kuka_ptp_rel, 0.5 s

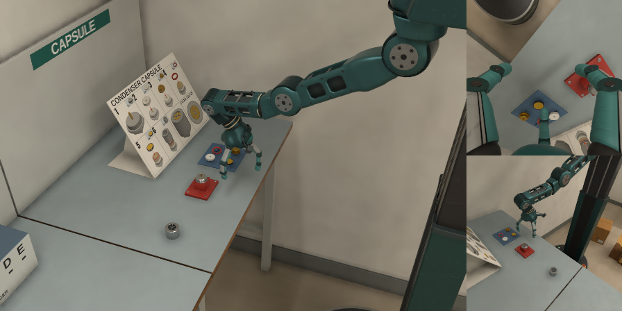R joints 7 49 29 -17 -114 -26, 536 -85 75, 0 0 -100, 96 30 0, 116, tips 0 -68 153, 56 33 153, -56 33 153. Torso joints 811. Base. Camera 25 1129 1056, 32 -75 -58, -92 -40 0

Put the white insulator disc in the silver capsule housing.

PTP_REL {A1 -0.35, A2 -3.07, A3 6.71, A4 -11.14, A5 4.28, A6 -20.36}
GRIP(81.7)
SET_thumb({thumb_x 0.0, thumb_y 12.9, thumb_z 0.1})
SET_index({index_x -14.2, index_y -8.6, index_z 0.0})
SET_middle({middle_x 14.2, middle_y -8.6, middle_z 0.0})
